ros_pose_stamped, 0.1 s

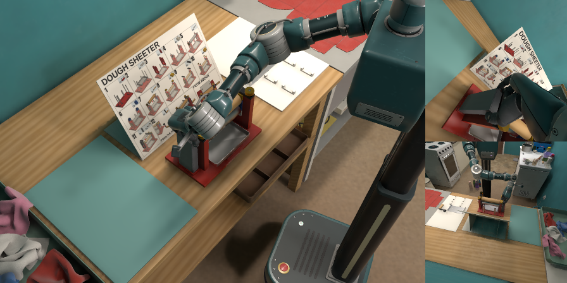R 498 181 169, -6 -25 -97, 97 -26 1, 36, tips 16 12 125, 14 82 125, 7 45 63, -10 43 56, -21 42 51. Base. Camera 90 884 1220, 25 -55 -80, -91 -42 0
pose: {position: {x: 0.4984, y: 0.1811, z: 0.1691}, orientation: {x: 0.787, y: 0.603, z: -0.100, w: 0.082}}
gripper: {position: 0.0363}
thumb: {thumb_x: 0.0158, thumb_y: 0.0124, thumb_z: 0.1246}
index: {index_x: 0.0143, index_y: 0.0821, index_z: 0.1253}
middle: {middle_x: 0.0065, middle_y: 0.0453, middle_z: 0.0625}
ring: {ring_x: -0.0098, ring_y: 0.0433, ring_z: 0.0561}
little: {little_x: -0.0214, little_y: 0.0418, little_z: 0.0507}
base: {forward: 0.0000, left: 0.0000, turn_left: 0.000}

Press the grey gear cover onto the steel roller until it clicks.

pose: {position: {x: 0.4985, y: 0.1808, z: 0.1689}, orientation: {x: 0.787, y: 0.603, z: -0.100, w: 0.082}}
gripper: {position: 0.0495}
thumb: {thumb_x: 0.0148, thumb_y: 0.0004, thumb_z: 0.1236}
index: {index_x: 0.0143, index_y: 0.0921, index_z: 0.1253}
middle: {middle_x: 0.0065, middle_y: 0.0433, middle_z: 0.0685}
ring: {ring_x: -0.0099, ring_y: 0.0423, ring_z: 0.0611}
little: {little_x: -0.0214, little_y: 0.0408, little_z: 0.0547}
base: {forward: 0.0001, left: 0.0000, turn_left: 0.000}
